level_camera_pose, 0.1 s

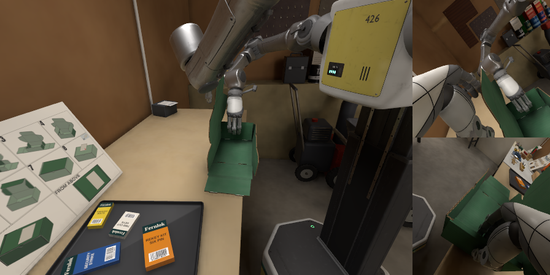R 125 365 836, 2 100 10, -21 10 -97, 20, tips 16 35 133, 24 71 134, 6 72 134, -12 69 130. L 13 147 668, 8 91 41, -15 42 -89, 67, tips 12 -9 134, 25 -93 135, 7 -93 135, -12 -94 131. Camera 1263, -2 43 90, 100 4 0
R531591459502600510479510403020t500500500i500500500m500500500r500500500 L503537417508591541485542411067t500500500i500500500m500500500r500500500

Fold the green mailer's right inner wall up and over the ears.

R531593459502599511479511403005t504536483i498482494m500492498r500497500 L500533417508591541485542411067i499500500m500500501
